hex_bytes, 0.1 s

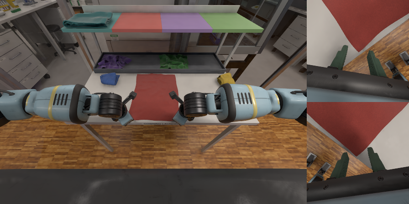R 128 484 296, -5 92 38, 59 -28 76, 45. L -131 484 295, 5 92 38, 60 28 -75, 47. Base. Head 0 52. Camera 1343, 0 78 62, 100 0 0

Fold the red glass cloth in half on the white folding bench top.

80F82C82180082B72B8FC8207DB8228058208DE8EA800800800800800
